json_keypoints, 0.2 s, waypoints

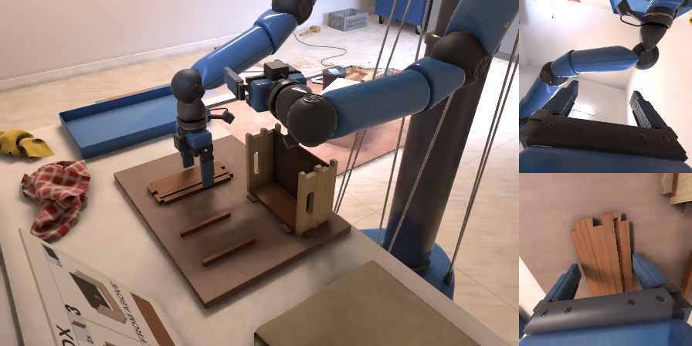R 578 -193 46, 0 0 -100, 0 100 0, 94. L 508 -38 333, -19 -98 0, 98 -19 0, 94. Base. Camera 931 594 617, -47 -68 -56, -82 57 -1
{"right": {"points": [577.7, -192.5, 166.1, 577.5, -249.7, 46.2, 577.7, -135.7, 46.0]}, "left": {"points": [531.5, 79.4, 333.0, 564.1, -49.4, 333.2, 452.2, -27.2, 332.8]}, "base": [0.0, 0.0, 0.000]}

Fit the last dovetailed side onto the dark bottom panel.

{"right": {"points": [576.9, -192.4, 160.7, 577.1, -249.7, 40.9, 578.4, -135.7, 40.6]}, "base": [-0.1, 0.0, 0.000]}
